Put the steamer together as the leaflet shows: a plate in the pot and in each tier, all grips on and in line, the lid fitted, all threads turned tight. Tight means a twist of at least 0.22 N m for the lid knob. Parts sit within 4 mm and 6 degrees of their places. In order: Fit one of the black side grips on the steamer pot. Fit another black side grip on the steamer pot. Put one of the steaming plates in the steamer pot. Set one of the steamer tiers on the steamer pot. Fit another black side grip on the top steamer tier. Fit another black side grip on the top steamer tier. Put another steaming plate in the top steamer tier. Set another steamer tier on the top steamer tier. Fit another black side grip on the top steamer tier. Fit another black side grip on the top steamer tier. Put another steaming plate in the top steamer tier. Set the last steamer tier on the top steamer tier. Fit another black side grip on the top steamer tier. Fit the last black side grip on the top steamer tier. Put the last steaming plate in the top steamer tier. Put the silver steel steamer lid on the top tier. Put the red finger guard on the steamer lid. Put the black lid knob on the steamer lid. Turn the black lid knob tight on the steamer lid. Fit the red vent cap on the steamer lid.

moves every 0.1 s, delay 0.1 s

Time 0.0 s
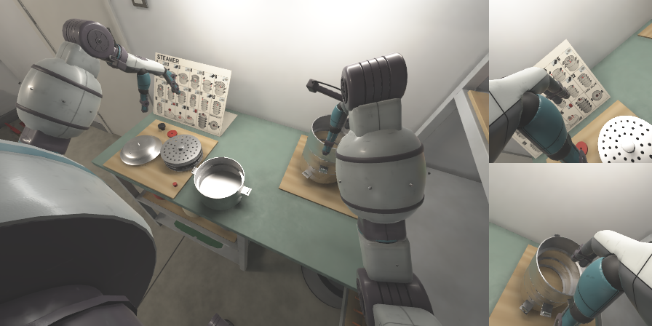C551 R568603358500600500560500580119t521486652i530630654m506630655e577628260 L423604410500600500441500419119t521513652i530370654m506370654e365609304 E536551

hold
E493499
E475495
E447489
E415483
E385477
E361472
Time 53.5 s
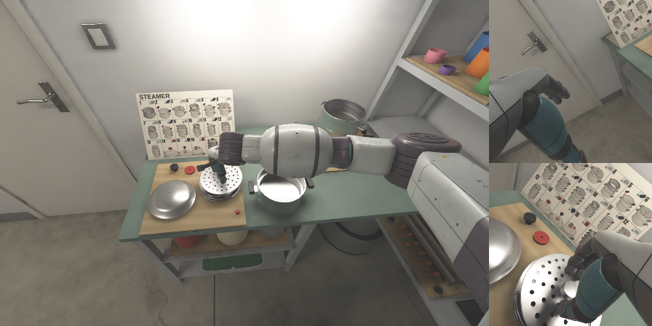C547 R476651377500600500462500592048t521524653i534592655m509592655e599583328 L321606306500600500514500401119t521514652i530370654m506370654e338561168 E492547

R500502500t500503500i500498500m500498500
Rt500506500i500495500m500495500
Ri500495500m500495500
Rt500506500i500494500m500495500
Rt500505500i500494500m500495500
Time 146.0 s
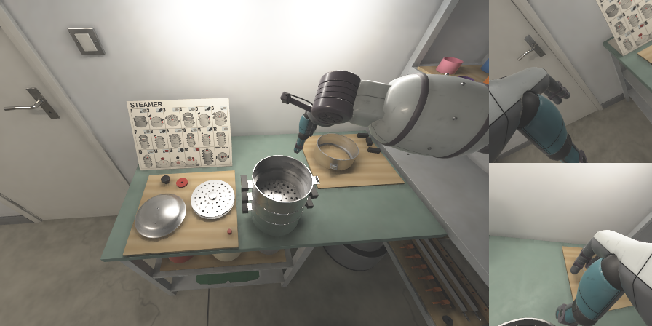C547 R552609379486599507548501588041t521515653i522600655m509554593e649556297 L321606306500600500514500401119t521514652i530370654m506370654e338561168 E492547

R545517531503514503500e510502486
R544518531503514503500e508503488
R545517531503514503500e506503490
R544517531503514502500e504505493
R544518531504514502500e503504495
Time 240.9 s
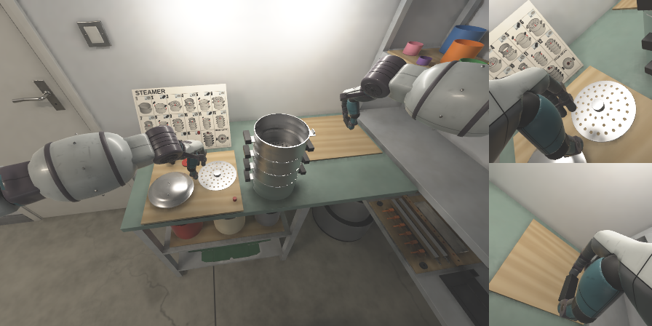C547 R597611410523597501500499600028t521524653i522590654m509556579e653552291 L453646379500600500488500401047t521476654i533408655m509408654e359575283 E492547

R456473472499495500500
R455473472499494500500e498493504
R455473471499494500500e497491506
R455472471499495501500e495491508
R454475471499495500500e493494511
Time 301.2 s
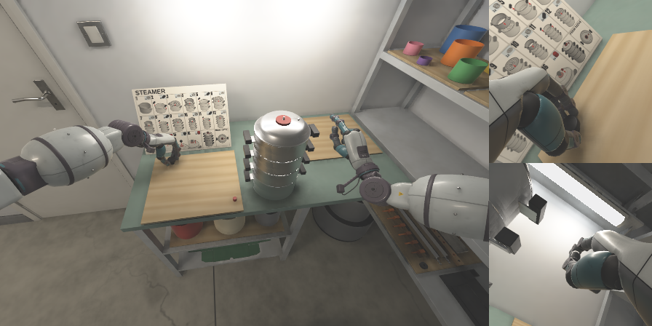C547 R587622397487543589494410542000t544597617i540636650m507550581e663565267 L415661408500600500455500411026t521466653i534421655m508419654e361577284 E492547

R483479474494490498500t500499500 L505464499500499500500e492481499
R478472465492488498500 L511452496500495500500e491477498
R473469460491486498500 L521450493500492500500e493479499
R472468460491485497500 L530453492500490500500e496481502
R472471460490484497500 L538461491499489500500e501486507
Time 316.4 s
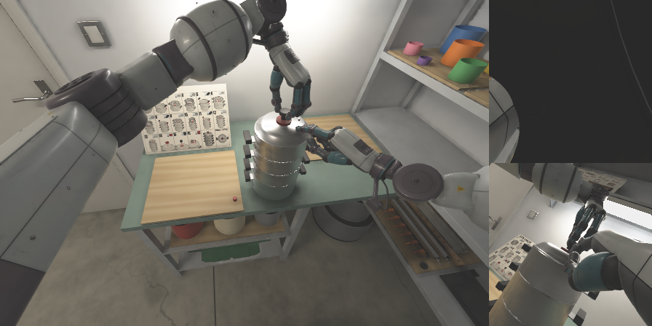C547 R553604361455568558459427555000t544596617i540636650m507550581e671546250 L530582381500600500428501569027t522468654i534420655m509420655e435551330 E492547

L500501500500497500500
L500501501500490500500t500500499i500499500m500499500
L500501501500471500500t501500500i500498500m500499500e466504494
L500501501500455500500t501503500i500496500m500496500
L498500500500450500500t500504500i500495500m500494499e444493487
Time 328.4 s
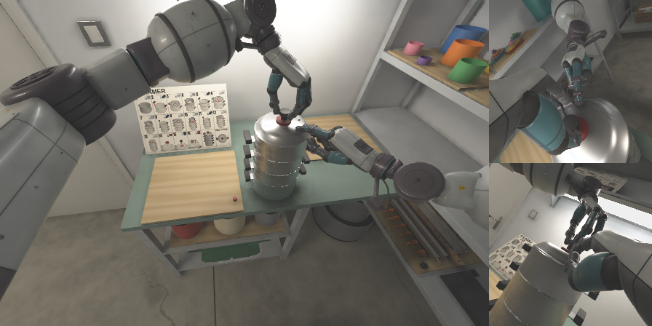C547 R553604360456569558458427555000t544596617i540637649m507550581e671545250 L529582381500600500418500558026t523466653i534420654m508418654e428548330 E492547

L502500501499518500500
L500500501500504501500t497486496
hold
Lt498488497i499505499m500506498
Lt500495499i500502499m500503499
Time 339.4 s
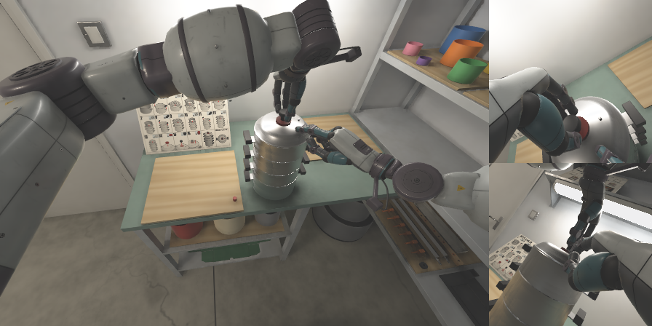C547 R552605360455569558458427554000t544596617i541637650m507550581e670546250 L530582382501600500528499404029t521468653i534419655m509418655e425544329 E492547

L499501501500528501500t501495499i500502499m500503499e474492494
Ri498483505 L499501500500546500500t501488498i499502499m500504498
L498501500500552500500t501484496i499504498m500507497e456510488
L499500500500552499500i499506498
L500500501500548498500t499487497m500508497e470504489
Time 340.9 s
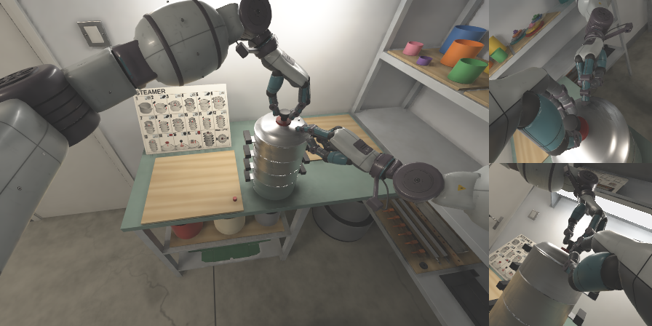C547 R553604360456569558458427554000t544596617i540636649m507550581e671545250 L529582381500600501406500534027t522466653i534419654m509418655e420549328 E492547

L500500502499546500500
L500500502499526501500
L500500501
hold
Lt498490498i499505499m500507498
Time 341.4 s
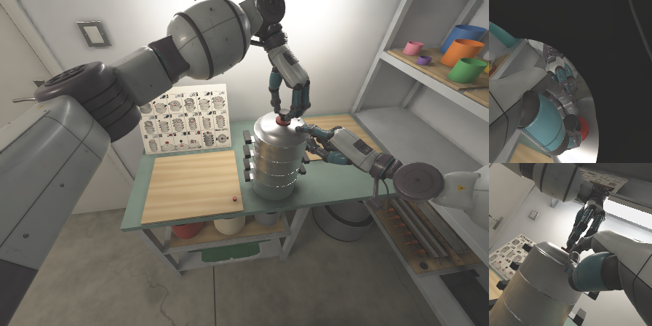C547 R553604360455569557458427554000t544596617i540636649m507550581e671545250 L529582381501600500428500569027t522466653i534419654m509418655e433548330 E492547

Lt498491498i499504499m500506498
Lt499492498
Lt500497499i500502499m500502499
Ri499483505 L500501501500498500500t501500500i500500499m500500499
L500501501500497500500i500499500m500499500
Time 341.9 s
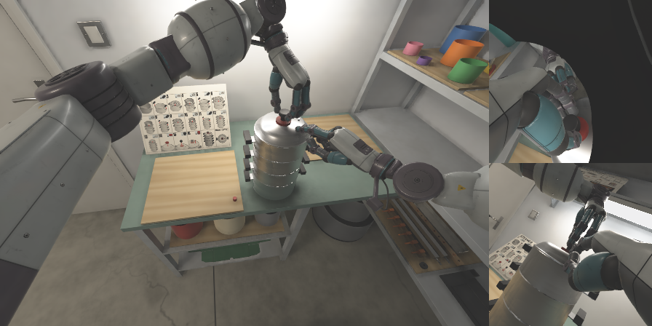C547 R552604360455569557458427554000t544596617i540636649m507550581e671545250 L529582381500600500427500569029t522467653i534419654m509418655e433548330 E492547

L500501501500494500500t500501500
L500501501500477500500i500499500m500499500e474501496
L500501501500458500500t500503500i500497500m500498500
L499500501500451500500t500503500m500497500e446494488
L499500500500453499500t500502500i500497500e450483487
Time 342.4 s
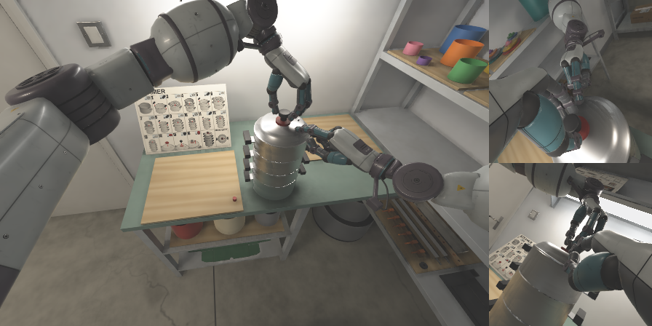C547 R553605360455569557458427554000t544596617i540636649m507550581e671545250 L530583381498600500404498526035t522470653i534415654m509415655e419547327 E492547

Ri498483505 L500500500500455498500m500498500
L501500500500458498500e466476488
L501501500500461498500
L501500500501463499500m500500499
L500501500501463500500e492487496
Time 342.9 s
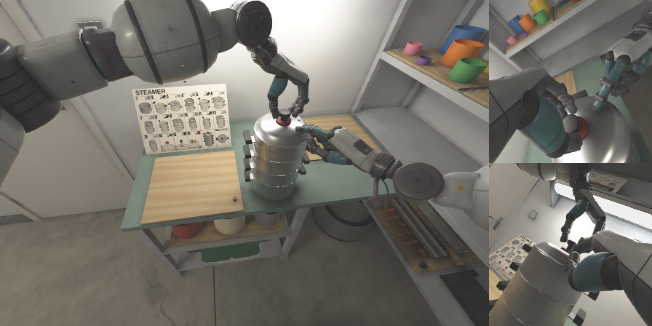C547 R553604360455569558458427554000t544596617i540636650m507550581e671546250 L530582381500600499411499455037t522471653i534414654m509413655e404534323 E492547

L501501500501462500500e500511501
L501501501501461500500e508533505
L502502502501458500500e520545508
L502500503501453501500e530531510
L501501502500447501500t500498500i500502500m500502500
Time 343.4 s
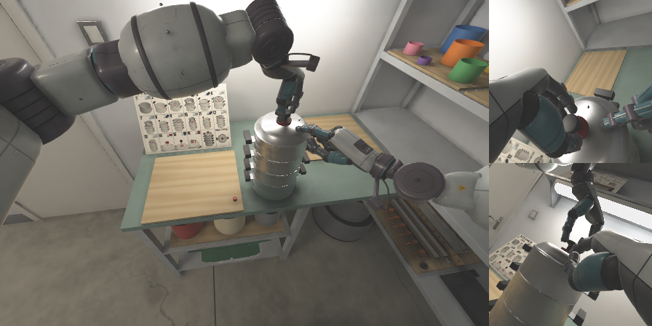C547 R553604360455569558458427554000t544596617i540636650m507550581e671545250 L530582381501600499463500407037t522471653i534414654m509413654e410547325 E492547

L502500502500443502500t500495500i500504500m500504500
L502500502501448502500m500504500e549490513
L502500501501470503500t500499500i500504500m500504500e530486507
L500500501501498502500t500501500i500504500m500504500e503486501
L499500501501527501500i500504500m499500500e475493494
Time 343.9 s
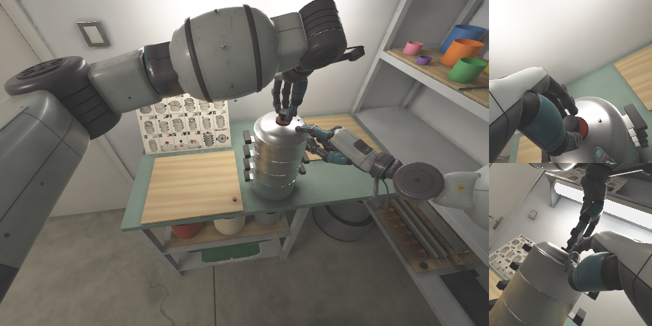C547 R552605360455569557458427554000t544596617i541636649m507550581e670546250 L530582382501600500525500403030t521469653i534419654m509418655e424544329 E492547

L498502500500546501500i500504500m500499500
L498500500500554500500t500498500i499500500m500501500e456508487
L499501500500553499500t500493499i499503499m500504499e459497487
L500501500500548498500t501488497i499506498m500506498e466476488
L500500500499543498500t501486497i499508498m500507498e475465490
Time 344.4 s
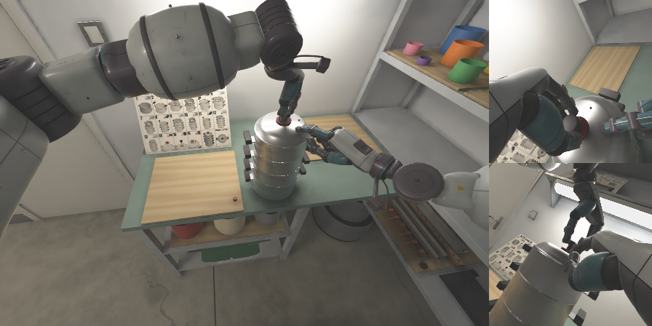C547 R553604360455568558458427554000t544596617i540636650m507550581e671545250 L530583381499600501444500417028t521467653i534419655m509419654e407540324 E492547

L500500501499539498500t501487497i499508498e486475494
L500500501499538498500t501487497i499509498
L500500501499538498500e503516502
L500500502499537499500
L500500501499538499500
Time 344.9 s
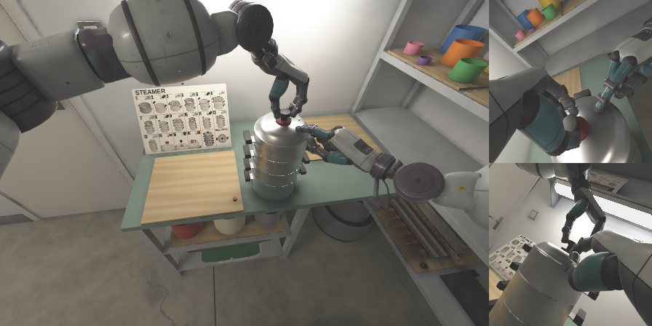C547 R553604360455569558458427554000t544596617i540636650m507550581e671545250 L530582381500600501404500471027t522467653i534420655m509419654e405539323 E492547

L500500501499541500500
L500500501499543500500e535516511
L500500502500546501500
L500500502500551501500
L500500501499548501500e557497512
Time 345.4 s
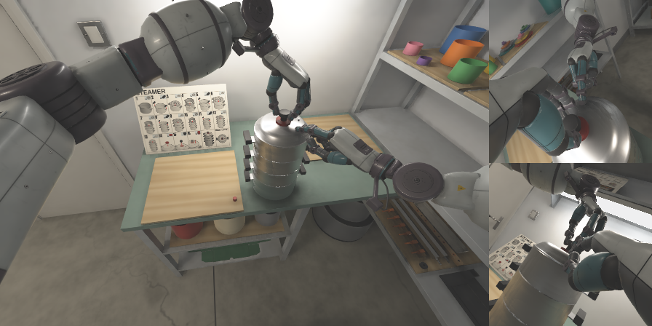C547 R553604360455569558458427554000t544596617i540636650m507550581e671546250 L530583381501600501412501548027t522466653i535420655m509419655e424548329 E492547

L500500501499530501500
hold
hold
hold
L500500501500499501500t501491498i499505498m500504498
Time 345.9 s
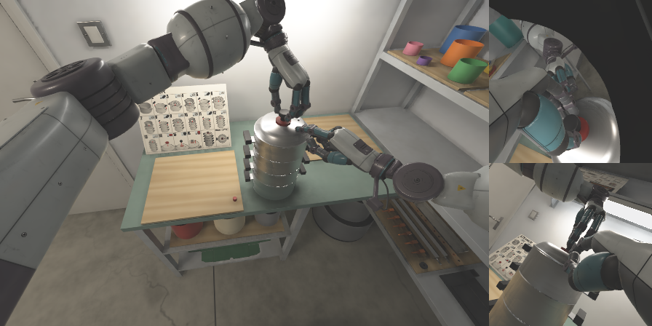C547 R553604360455569558458427554000t544596617i540636650m507550581e671546250 L530583381501600500428501570027t521467653i534420655m509419655e433546330 E492547

L500501501500498501500t500498500i500501500m500501500
L500501501500497501500t500501500i500499500m500499500
L500500501500492501500
L500501501500475500500t501501500i500499500m500499500
L500501501500457500500i500499500m500499500e450500490
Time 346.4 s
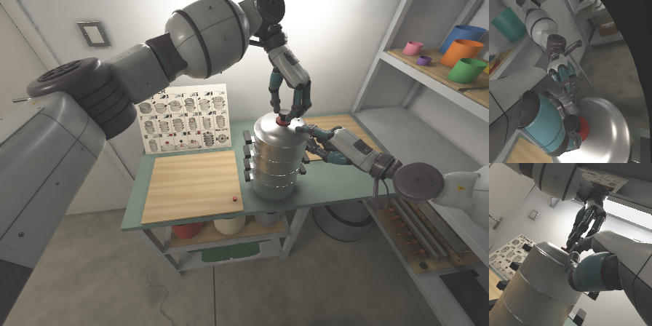C547 R552605360455569557458427554000t544596617i541636649m507550581e671546250 L530583381499600500413499550031t521469653i535418655m509418655e428547330 E492547

L499501501500451500500t501503500i500496500m500496500e445491487
Ri497483505 L499499500500453499500t500504500i500495500e451479487
L500500500500456498500t500503500
L501501500501459498500t500499500m500498500
L501501500501461499500i499499500m500499500e477471490
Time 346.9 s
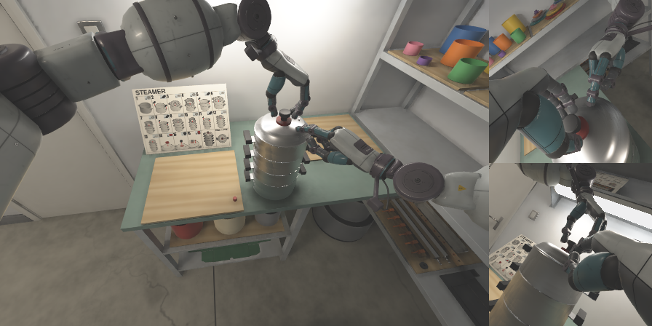C547 R552604360455569557458427554000t544596617i539636650m507550581e671545250 L530582381499600499402499479038t521472653i535413655m509414655e407537324 E492547

L501501500501462499500i499500500
Ri499484505 L500500501501463499500e494475495
L501502500500464500500e499499499
L501501501500463500500e506522504
Ri499484505 L501503502501460500500e515542509
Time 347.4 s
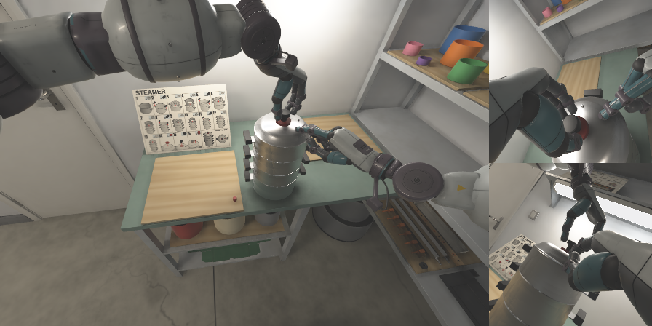C547 R553605361455569557458427554000t544596617i540637650m507550581e671546250 L530583381501600499441499419037t522471653i534413655m509413655e404532323 E492547

L501501503501454501500e527540512
L502501502500448501500t500497500i500504500m500503500
L502499502501443502500t500495500i500507500m500506500
L502500502501446502500t500495500
L502501501501468502500t500500499i500507500m500506500
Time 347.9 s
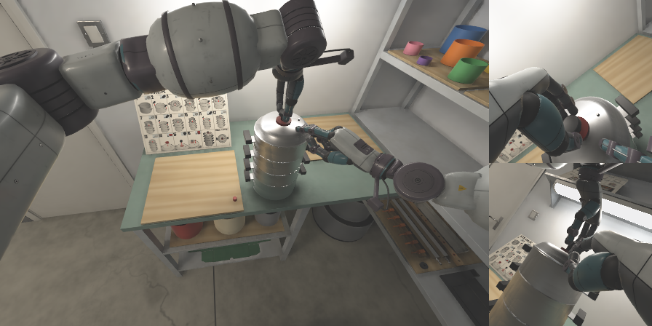C547 R553604360455568558458427554000t544596617i540636650m507550581e671545250 L530582382502600500519499402030t521468654i534419655m509418655e422541329 E492547

L501502501501495502500t500501500i500507500m500501500
Ri498484504 L499502501500525502500t500496499i500502499m500503499e479497495
L499502500500545501500t501489498i499503498m500504498
Ri498483504 L498501499500554500500t501484497i499505498m499507497e455507487
L498501500500554499500t500484496i499507498e459499487
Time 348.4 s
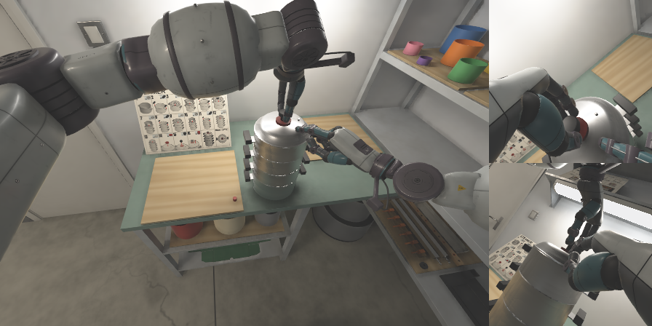C547 R553604360455569558458427554000t544596617i540636649m507550581e671545250 L530582381499600500477500403026t522467653i534421655m509419655e413542326 E492547

L499501501500549499500m500508497e467477488
L499501501500542498500t499487497e476472490
L499500502499539498500e485483493
Ri498484505 L499501502499538498500
L499501503499538499500e503516502
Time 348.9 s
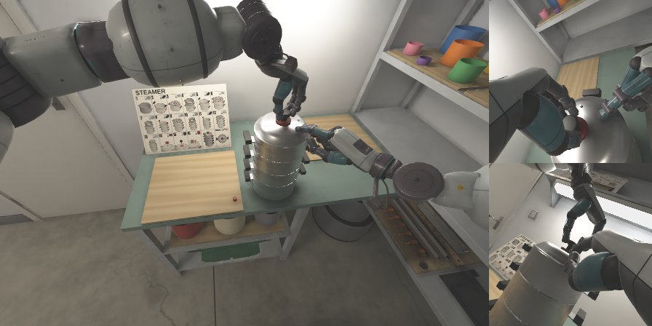C547 R552604361456569557458427555000t544596617i540636649m507550581e671546250 L530582381499600500416500446026t522466653i534421655m509419655e404535323 E492547

L499501503499538499500
L500500503499538499500
L500501503499540499500
L500501503500543499500e534517511
L500501503500547500500
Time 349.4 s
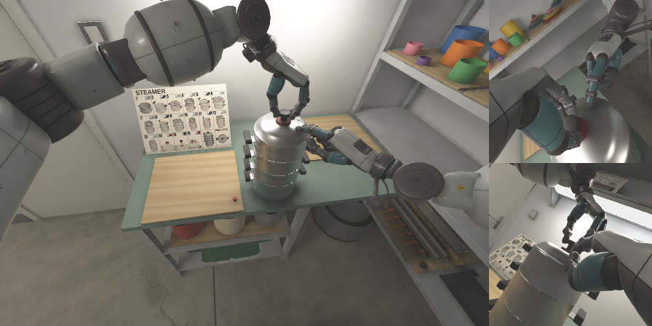C547 R553604360456569557458427555000t544596617i540637649m507550581e671545250 L530583381500600500401500513026t523466653i534421655m509419655e413546326 E492547

Ri498483505 L500501503500551501500
Ri498483505 L501501502499550501500e558498512
L501500502499532500500
Ri498482505 L501500502499513501500
hold
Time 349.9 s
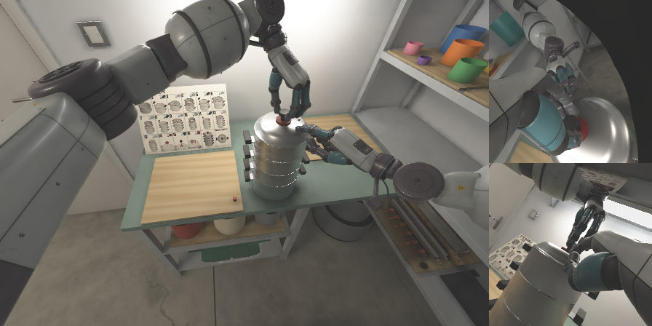C547 R552604360455569557458427554000t544596617i540637649m507550581e671545250 L529582381501600500428501569026t522466653i534421655m509419655e432546330 E492547

hold
Ri499482505 Lt498491498i499505499m500506498
hold
L500501501t499496499i499502499m500503499
L500501501500499500500t500499500i500500499m500501500
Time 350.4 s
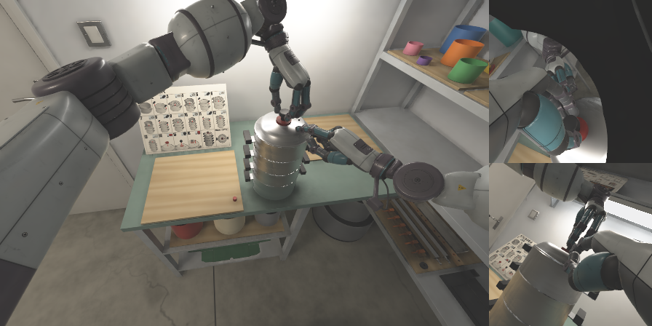C547 R553604360456569557458427555000t544596617i540636649m507550581e671545250 L530582381500600500428500570027t522467653i534421655m509418655e433546330 E492547

L500501501500497500500t501500500i500499500m500499500
L500501501500495500500t500501500
L500501501500483500500i500499500m500499499
L500501501500464500500t500501500i500499500m500499500e457501492
L499501501500452500500t500504500i500495500m500496500
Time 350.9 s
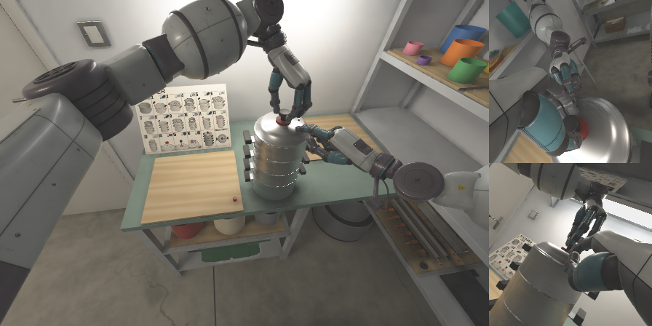C547 R552604360455569557458427555000t544596617i541636649m507550581e671545249 L530583381499600500412499548031t522469653i535419655m509416655e425546329 E492547

Ri498482506 L499500500500451499500t500505500i499493500e447484486
L500500499500454498500t500502500i499493500
L501500500500458498500t500499500i499498500e464473487
L501502500500461498500
Ri499484504 L500500501501462499500i500502500
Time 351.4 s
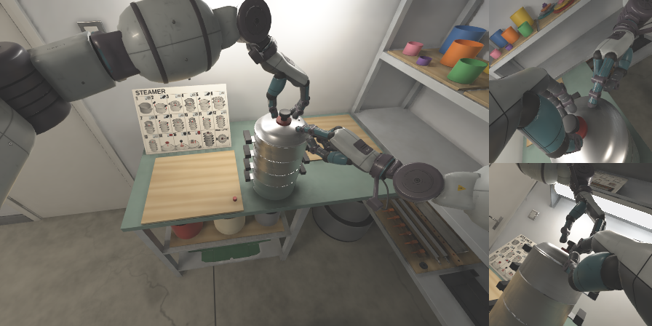C547 R553604360455568558458427554000t544596617i540636650m507550581e671546250 L530582381499600499404499471038t522471653i533412655m509413655e406535324 E492547

Ri499483504 L500501501501463499500
Ri499484504 L501501500501464500500e497489498
Ri499483504 L501501500500464500500e504514503
L501502501500462500500e511535507
L501501502501456500500e522544510
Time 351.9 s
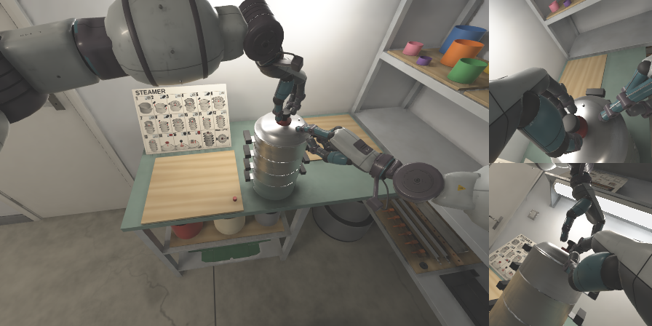C547 R553604360456569558458427555000t544596617i540636649m507550581e671546250 L530582381501600499448499415037t522471653i534413655m509413655e405535323 E492547

Ri499483505 L502501502501450501500t500499500i500502500m500502500e535529513
L502501502501445502500t500495500i500505500m500505500
L502500502501442502500t500494500i500506500m500506500
L502501501501458502500t499495500i500506500m500506500e542493510
L501501501501483502500t500500499i500502500m500506500
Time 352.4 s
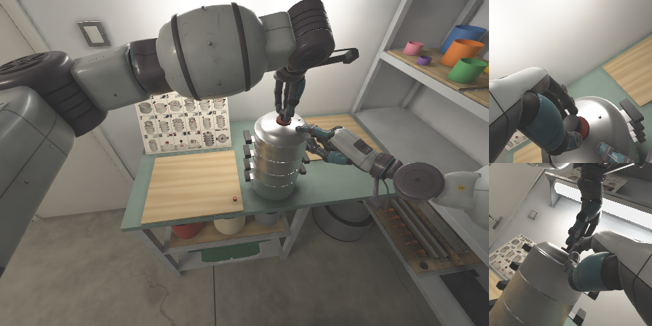C547 R552604360455569557458427555000t544596617i541637649m507550581e671546250 L530582382502600500526499403029t521468654i534419655m509418655e424542329 E492547

L499500501500514502500t501495499i500503499m499503499
L499501500500539501500t502487497i499505498m499506497e466502492
L499501499500552500500t502481495i499508497m499508496
L499501499500554500500t501481495e458506487
L499501500500551499500t500482495i499509497m500509496e463486487
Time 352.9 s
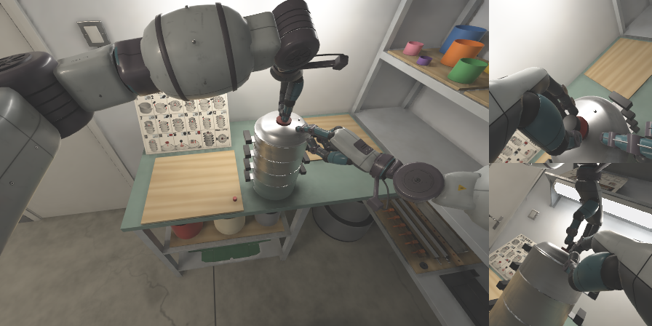C547 R553604360456569557458427555000t544596617i540636649m507550581e671545250 L530583381499600500466500406026t523465653i534419654m508419655e411543325 E492547

Ri498482506 L499500500500545498500i498510498e472469489
L499500500499540498500e482477492
L499500501499538498500t500483496e492495497
Ri498483505 L500500502499538498500
Ri498484505 L500500502499538499500
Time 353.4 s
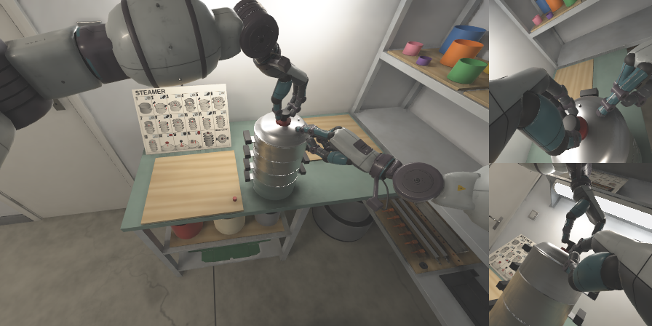C547 R553604360455568558458427554000t544596617i540636650m507550581e671545250 L530582381500600501412500453026t521466653i534420655m509419655e404536323 E492547

Ri499484504 L500500501499538499500
L500500501499540500500e522520508
L500500501499542500500
Ri498483505 L500500501499544500500
L500500501499549500500e550507513
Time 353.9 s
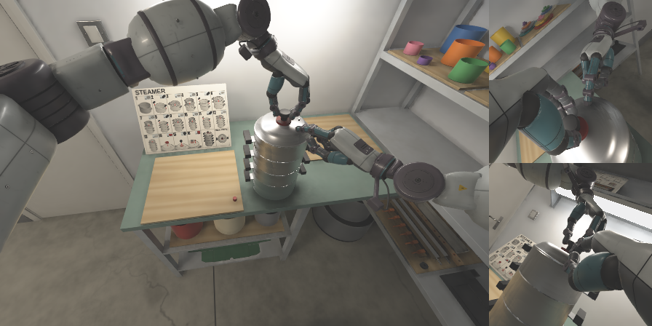C547 R553604360455569558458427554000t544596617i540636650m507550581e671545249 L529582381500600500403500522026t521465653i534420655m509418655e416547327 E492547

L500500501500553500500
L501500501500541501500
L501500501499520501500
hold
hold
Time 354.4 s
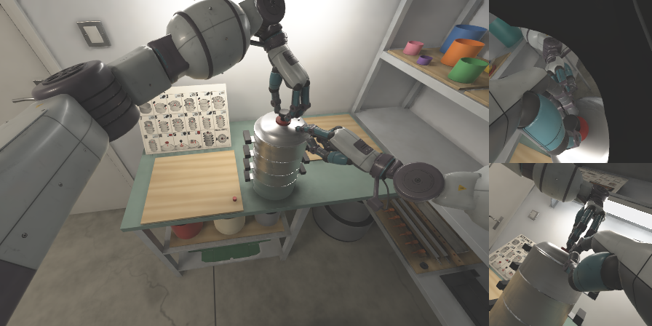C547 R552604360455569558458427554000t544596617i540637650m507550581e671545250 L529583381501600500428501570026t521466653i534420655m509419655e433547330 E492547

L500500500500499501500t500485496i499508498m500509497
Ri499483504 L500501500500498501500t500493499i500504499m500504499
L500501500500496500500t501500500i500499500m500499500e495498500
L500501501500492500500t501500500e490498498
L500501501500475500500t501500500m500499500
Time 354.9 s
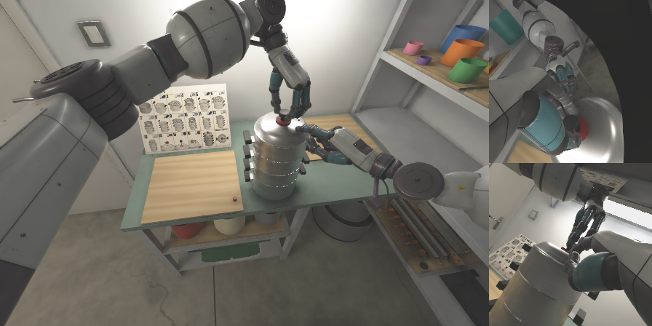C547 R552604361455569557458427554000t544596617i540636649m507550581e671546250 L529583381500600500424500565029t521468654i534419655m509417655e431547330 E492547

Ri498483505 L500501501500458500500t501500500i500499500m500499500e452501490
L499500500500451499500t500501500i500498500m500498500e445493488
L499499500500453499500t500504500i500494500m500495500e451481487
L501500501500456498500i499494499m500496499
L502500501500459498500t500502500i500497500e468474488
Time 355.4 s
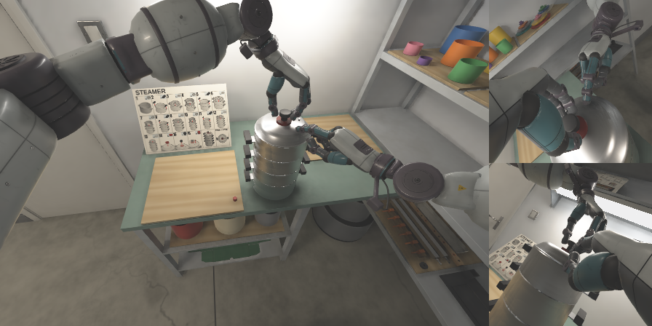C547 R553604360455569558458427554000t544596617i540636649m507550581e671545250 L530582381499600499400498494038t521471654i534413655m509413655e410540325 E492547

L501502500501461499500m500501500
L500500501501462499500i500501500
L500500500501463499500e492479495
L501500501501464499500e500500500
L502501501501464500500e506523504
